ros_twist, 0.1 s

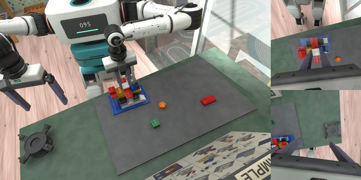R 495 -154 237, 0 0 -100, 0 -100 0, 128. L 365 133 126, 0 0 -100, -22 98 0, 31. Base. Camera 895 177 718, -64 0 -77, 13 99 -10

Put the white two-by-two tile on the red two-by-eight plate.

right_twist: {linear: {x: 0.000, y: 0.000, z: 0.000}, angular: {x: 0.00, y: 0.00, z: 0.00}}
right_gripper: {position: 0.128}
left_twist: {linear: {x: 0.006, y: -0.003, z: -0.031}, angular: {x: 0.00, y: 0.00, z: 0.00}}
left_gripper: {position: 0.021}
cmd_vel: {linear: {x: 0.000, y: 0.000}, angular: {z: 0.00}}
